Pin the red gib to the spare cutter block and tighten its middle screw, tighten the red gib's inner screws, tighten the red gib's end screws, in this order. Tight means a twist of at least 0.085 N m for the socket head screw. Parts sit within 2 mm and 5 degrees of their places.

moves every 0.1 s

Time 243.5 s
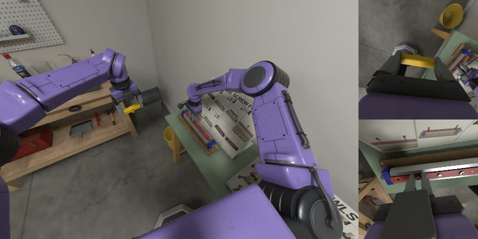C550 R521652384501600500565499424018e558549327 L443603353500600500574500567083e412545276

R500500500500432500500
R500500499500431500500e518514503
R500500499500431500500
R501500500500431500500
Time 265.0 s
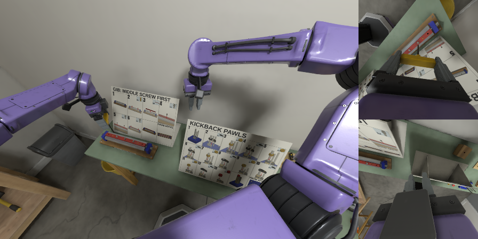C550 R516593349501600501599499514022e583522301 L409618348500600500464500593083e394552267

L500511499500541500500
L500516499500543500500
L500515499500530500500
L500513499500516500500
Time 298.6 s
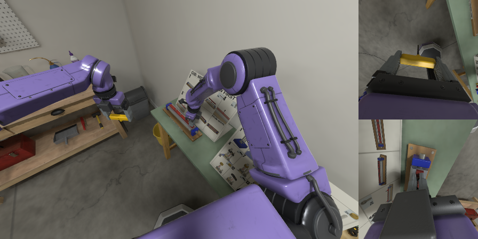C550 R519652370500600499449499414019e536536318 L433603340499600499600501492083e398541266

R498501500500499500500
hold
R500499499500495500500
R500499499500475500500e514499504
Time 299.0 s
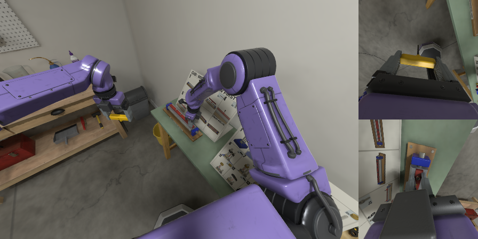C550 R519652370500600499450499413018e536536317 L433603340499600499600501492083e398541265

R500499500500452500500
R500499500500436500500
R500498500500432500500
R500498500500431500500e529505507
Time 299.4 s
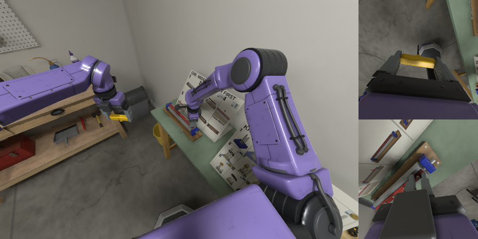C550 R519652370501600499508499400018e544536320 L433603340499600499600501492083e398541265

R500499500500431500500
R500500500500431501500
R500500500500432500500
R501500499500432500500e529513506
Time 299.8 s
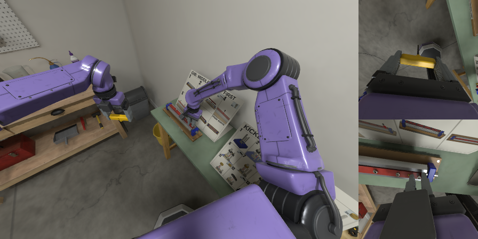C550 R519652371501600500583500444018e555539323 L433603340499600499600501492083e398541265

R500500499500432500500
R500499500500431500500
R500500501500431500500e524517505
R500500501500431500500
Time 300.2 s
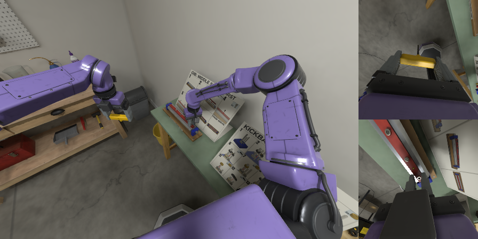C550 R518651372501600501591499540018e565545325 L433603340499600499600501492083e398541265

R500500500500432500500
R500500500500432500500e519517502
R500500499500432500500
R500500499500431500500
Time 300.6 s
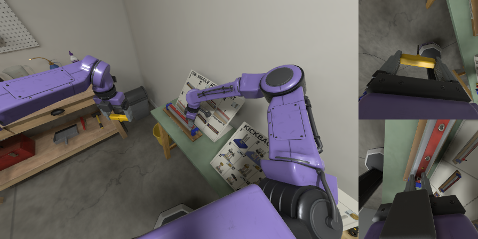C550 R517652372500600501527499596018e572551326 L433603340499600499600501492083e398541265

R500500499501431500500e515517501
R500500500501431500500
R500500500500431500500
R500500500500431500500e510517501
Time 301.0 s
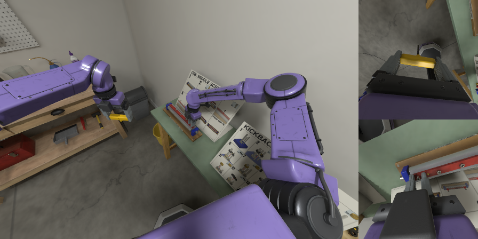C550 R517652371499600501441499581018e577557326 L433603340499600499600501492083e398541265

R500500500500432500500
R500500500500432500500
R500500500500431500500
R500501500500431500500e508514499
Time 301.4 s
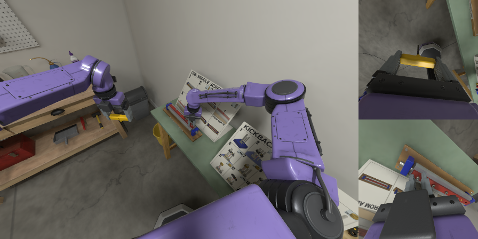C550 R517652370499600500401499516018e580562326 L433603340499600499600501492083e398541265

R500500500500431500500
R501500500500431500500
R501500500500435500500
R500501499500456501500e505509499
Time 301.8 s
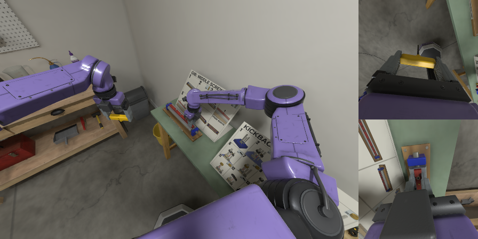C550 R518652370500600499426499433018e582567326 L433603340499600499600501492083e398541265

hold
R500500499500495500500
hold
hold
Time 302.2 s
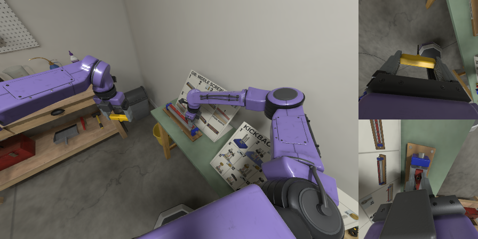C550 R518652370500600499447499415018e583568326 L433603340499600499600501492083e398541265

R499500500500501500482
hold
hold
hold
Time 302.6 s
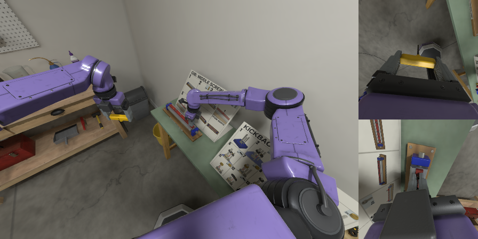C550 R518652370500600499447499415008e582568326 L433603340499600499600501492083e398541265

R500500499500504500500
R500500499500524500500
R500500499500548501500
R499500499500564500500e497492500
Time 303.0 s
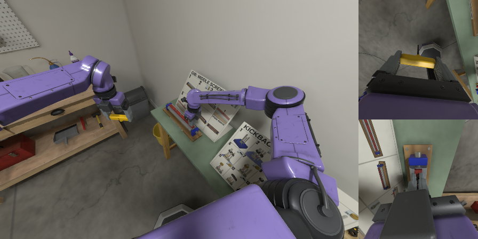C550 R518652370500600499432499426008e582566326 L433603340499600499600501492083e398541265

R499500499500568500500
R499500499500569500500
R499500499500569500500
R499500499500569500500e493487500
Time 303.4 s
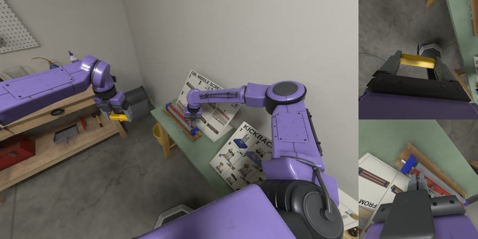C550 R518652370499600500400499505008e580562326 L433603340499600499600501492083e398541265

R499500499499569500500
R498500499499569501500
R498500499500569501500e490486500
R498500499500569500500
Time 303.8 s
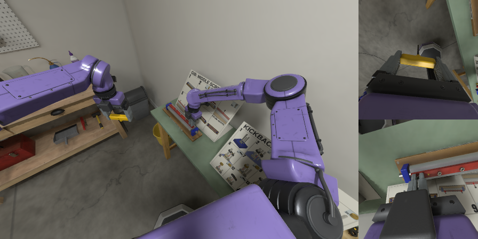C550 R517652371499600501441499581008e576557326 L433603340499600499600501492083e398541265

R498500499500569500500e488486500
R498500500500569500500
R498500500500569500500
R498500500500569501500e483483498
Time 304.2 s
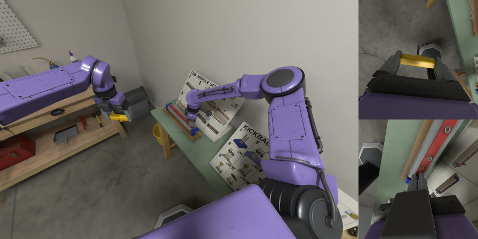C550 R518652372500600501536499593008e571551326 L433603340499600499600501492083e398541266

R498500500500569501500
R498500500500569501500e481484497
R498500500500569500500
R498500501500570500500e477486496
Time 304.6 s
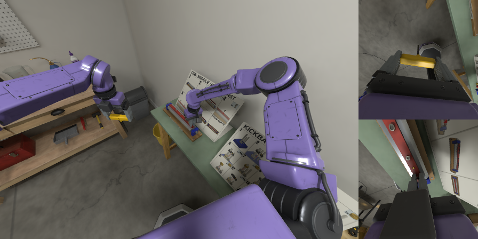C550 R518652372501600501591499541008e564544325 L433603340499600499600501492083e398541266

R498500501500569500500
R498500501500569500500
R498500501500569500500e474487494
R498500501500569500500
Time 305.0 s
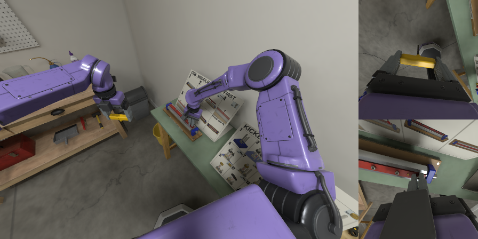C550 R519652371501600499583499444008e554539323 L433603340499600499600501492083e398541266

R499500501501569500500
R499500500501569500500
R499500500501569500500e473493492
R499500500500569500500
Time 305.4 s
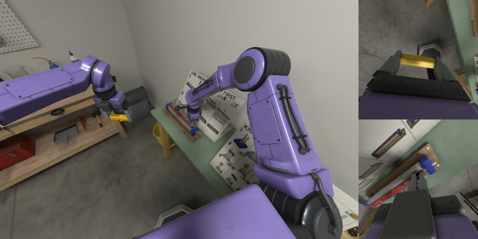C550 R519652371500600499508499400008e544536320 L433603340499600499600501492083e398541265

R499500500500564500500
R499500500500544500500
hold
hold
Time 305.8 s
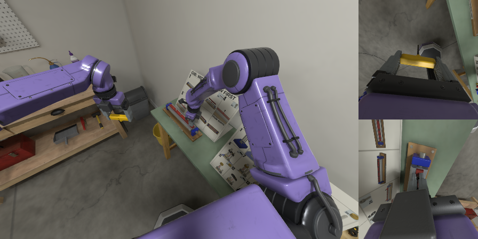C550 R518652370499600499450499413008e537535318 L433603340499600499600501492083e398541265

R499500499500500500500
hold
R499500499500499500514
R499500499500499500510
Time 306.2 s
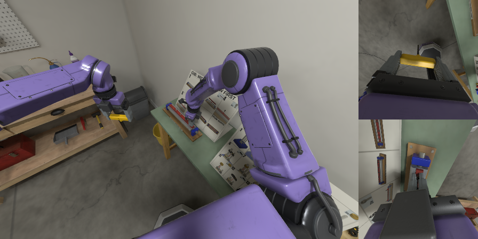C550 R518652370500600499449499414009e537535317 L433603340499600499600501492083e398541265

hold
R500500500
R500500500500496500500
R501500500500475500500
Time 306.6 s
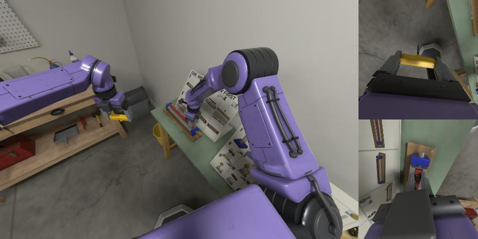C550 R518652370500600499449499414018e537535318 L433603340499600499600501492083e398541265

R501500500500451500500e521502507
R500500500500436500500
R500500500500432500500
R500500500500431500500e529507508
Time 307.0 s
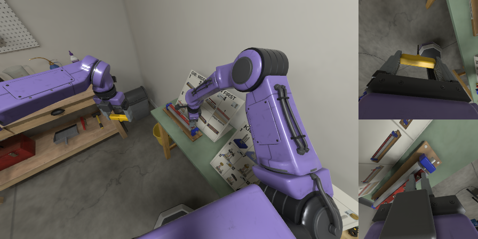C550 R519652371500600499508499400018e545536320 L433603340499600499600501492083e398541265

R500500500500431500500
R500500500500431500500
R501500499500432500500e528511506
R501500499500432500500
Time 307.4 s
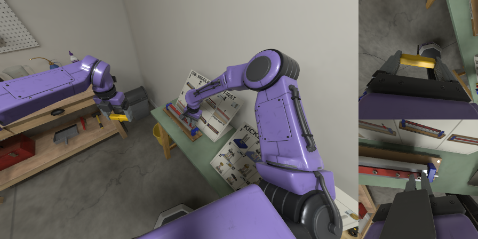C550 R519652371501600500589499454018e556540323 L433603340499600499600501492083e398541265

R500500500500432500500e528516506
R500500500500431500500
R500500500500431500500
R500499500500431500500e522516503
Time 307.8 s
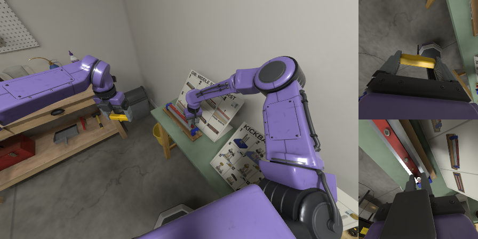C550 R518652372501600501592499540018e565546325 L433603340499600499600501492083e398541265

R500499500500432500500
R500500500500432500500
R500500500500431500500e517518502
R500500500500431500500
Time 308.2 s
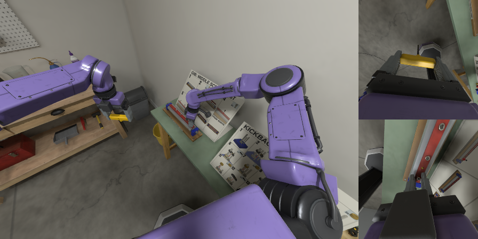C550 R517652372500600501526499596018e572552326 L433603340499600499600501492083e398541265

R500500500500431500500
R500500500501431500500e513515500
R500500500501431500500
R500500499500432500500
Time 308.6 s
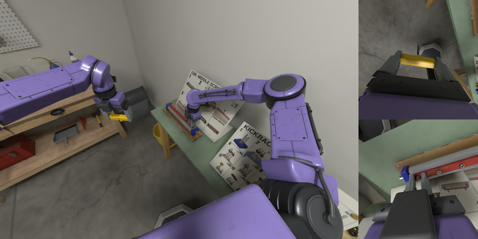C550 R517652371499600501441499581018e577558326 L433603340499600499600501492083e398541265

R500500499500432500500e509515500
R499500500500431500500
R500500500500431500500
R500500500500431500500e508513499
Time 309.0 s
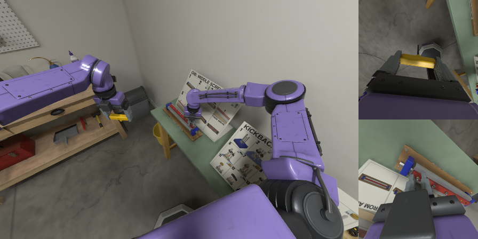C550 R517652370499600500400499505018e580562326 L433603340499600499600501492083e398541265

R500500499500431500500
R500500499500431500500
R500500499500435500500e505510499
R500500500500456501500
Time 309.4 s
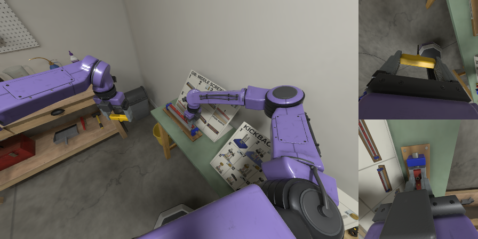C550 R518652370500600499426499433018e582567326 L433603340499600499600501492083e398541265

hold
R500500500500495500500
hold
hold
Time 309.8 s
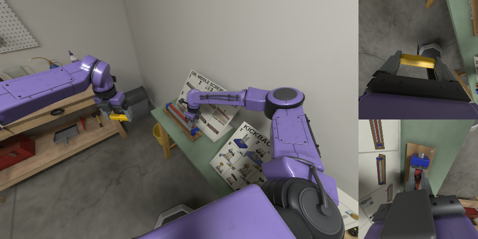C550 R518652370500600499448499415018e582568326 L433603340499600499600501492083e398541265

R500500500500501500482
hold
hold
hold
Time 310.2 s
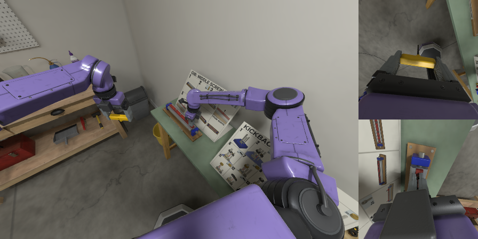C550 R518652370500600499447499415008e582568326 L433603340499600499600501492083e398541265

R499500498500504500500
R499500499500525500500
R499500499500548500500e498494500
R499500499500564500500
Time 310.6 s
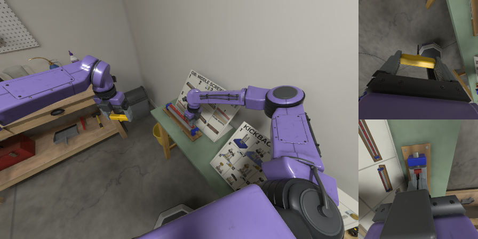C550 R518652370500600500419499442008e582567326 L433603340499600499600501492083e398541265

R499500499500568500500
R499500498500569501500e496489500
R499500498500569501500
R498500498500570500500
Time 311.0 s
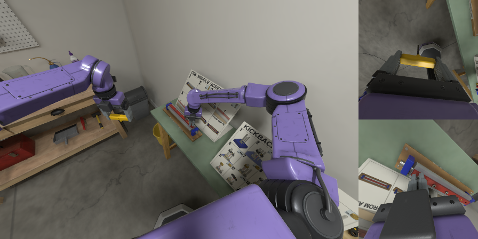C550 R518652371499600501403499526008e580562326 L433603340499600499600501492083e398541265

R498500498499570500500e491488501
R498500498499570500500
R498500498499569501500
R498500499500569501500e489485500
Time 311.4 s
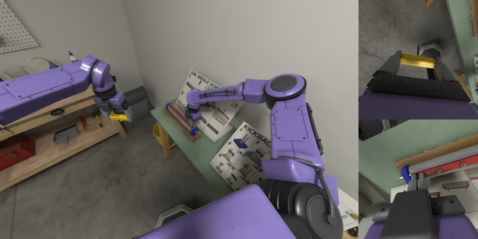C550 R517652371499600501460499592008e577557326 L433603340499600499600501492083e398541265

R498500499500569501500
R497500499500570500500e486486500
R497501499499570500500
R497501500500570501500
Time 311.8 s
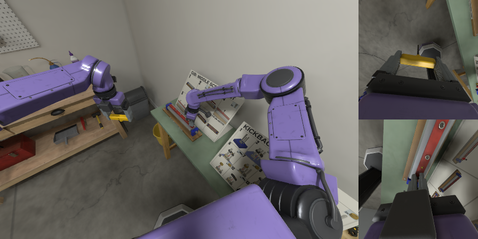C550 R518652372501600501547499588008e572552326 L433603340499600499600501492083e398541266

R497501500500569501500e482483498
R498501500500569500500
R498501500500569500500e479485497
R498501500500570500500
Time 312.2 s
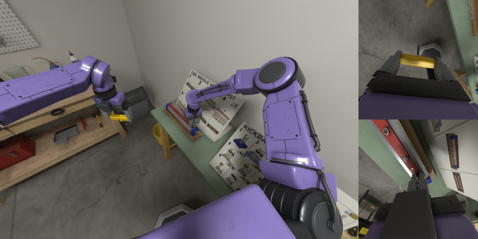C550 R518652372501600500595499530008e565545325 L433603340499600499600501492083e398541266

R498501500500570501500
R498501500500570501500e474486495
R498501500500569500500
R498501500500569500500
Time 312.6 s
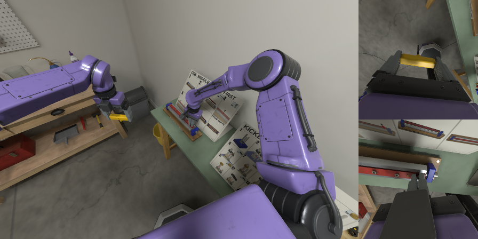C550 R519652371500600500583499444008e555540323 L433603340499600499600501492083e398541266

R498500500500569500500e472490493
R499500500500569500500
R499500500500569500500
R499501500500569500500e472496493
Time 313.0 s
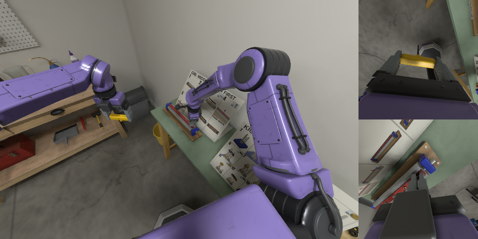C550 R519652370500600499509499400008e545536320 L433603340499600499600501492083e398541265

R499501500500565499500
R499501500500544499500
R499501500500521500500
R499501499500505500500
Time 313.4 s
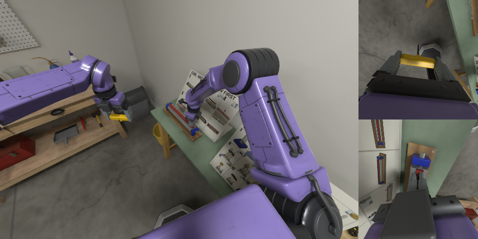C550 R518652370500600499449499414008e538536318 L433603340499600499600501492083e398541266

hold
hold
R499501499500499500514
R499501499500499500510
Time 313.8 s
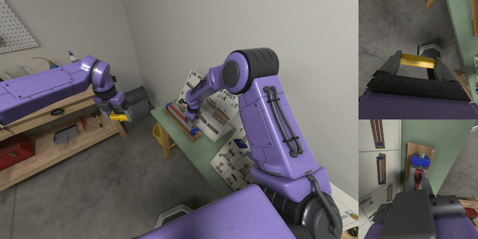C550 R518652370500600499449499414022e538536318 L433603340499600499600501492083e398541265

hold
hold
R500499500500496500500
R500499500500475500500
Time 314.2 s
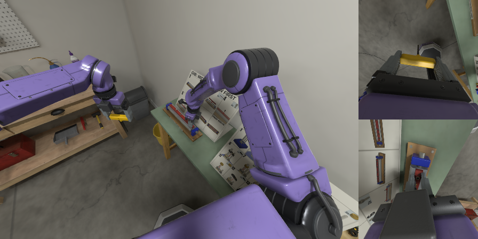C550 R518652370500600499450499413018e538536318 L433603340499600499600501492083e398541265

R500499500500452500500e522502507
R501500500500436500500
R501500500500432500500
R501500500500431500500
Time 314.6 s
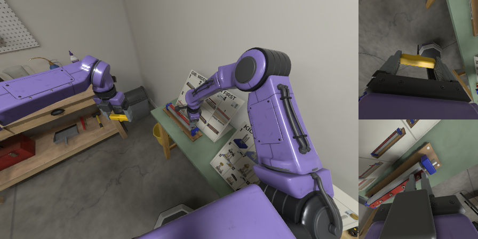C550 R519652371501600499530499405018e546537320 L433603340499600499600501492083e398541265

R500500500500431500500e529510508
R500500500500431500500
R500500500500431500500
R500500500500431500500e527514506
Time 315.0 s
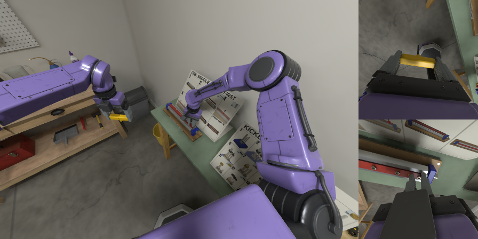C550 R519652371501600500593499464018e557540323 L433603340499600499600501492083e398541265

R500500500500432500500
R500500500500432500500
R500500499500432500500e523517504
R500500499500431500500
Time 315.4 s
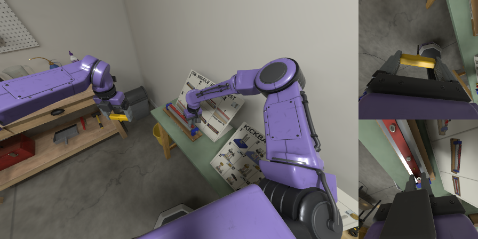C550 R518652372500600501587499550018e566546325 L433603340499600499600501492083e398541265

R501500499500431500500
R501500500500431500500e518517502
R500500500500432500500
R499500500500432500500e515518502
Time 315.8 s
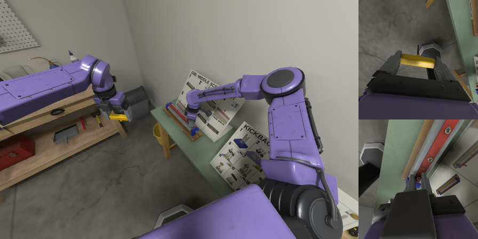C550 R517652372500600501526499596018e573552326 L433603340499600499600501492083e398541265

R499500500501431500500
R500500500501431500500
R500500500500431500500e511516500
R500500500500431500500
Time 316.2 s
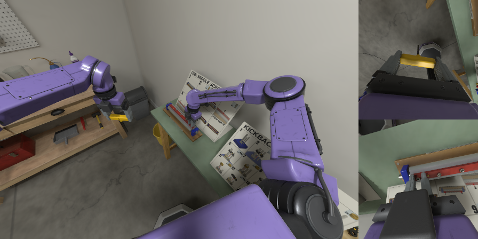C550 R517652371499600501441499581018e577558326 L433603340499600499600501492083e398541265

R500500500500431500500
R500500500500431500500e509513499
R500500499500431500500
R501500500501432500500
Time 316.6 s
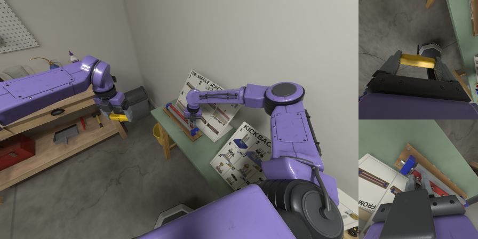C550 R518653370499600499400499494018e580564326 L433603340499600499600501492083e398541265

R501500500501431500500e507513499
R500500500500431500500
R500500500500435500500
R500500500500456500500
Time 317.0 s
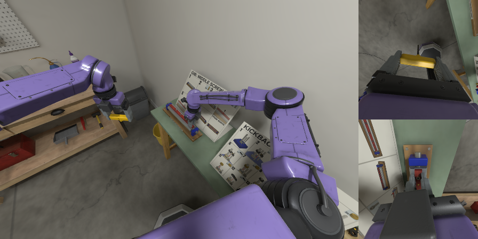C550 R518652370500600499439499420018e582568326 L433603340499600499600501492083e398541265

hold
R500500499500495500500
hold
hold
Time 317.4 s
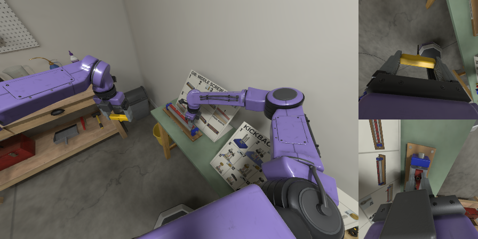C550 R518653370500600499448499415018e583568326 L433603340499600499600501492083e398541265

R500500500500501500482
hold
hold
hold
R500499499500504500500
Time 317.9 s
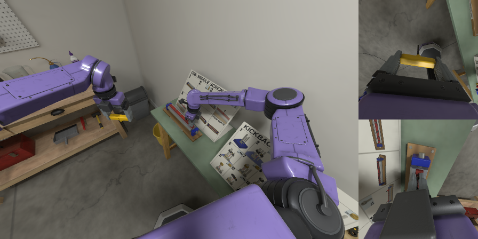C550 R519653370500600499447500415008e582568326 L433603340499600499600501492083e398541265

R500500499500524500500e500500500
R500500499500548501500
R499500499500564501500
R499500499500568500500
